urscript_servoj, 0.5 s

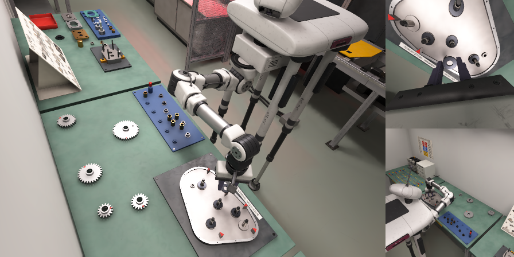R joints 0 105 -85 94 -75 94 -140, 593 391 90, 1 -1 -100, 82 -57 1, 32. Torso joints 574. Base. Camera 1008 650 832, -44 -53 -72, -84 53 13
servoj([0.0041, 1.8328, -1.4902, 1.6389, -1.3079, 1.6462, -2.4520])
rq_move(180)
set_torso([0.574])
set_base([0.000, 0.000, 0.0000])

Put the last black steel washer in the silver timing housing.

servoj([-0.3337, 1.8046, -1.5568, 1.2522, -1.3693, 1.6639, -2.6668])
rq_move(255)
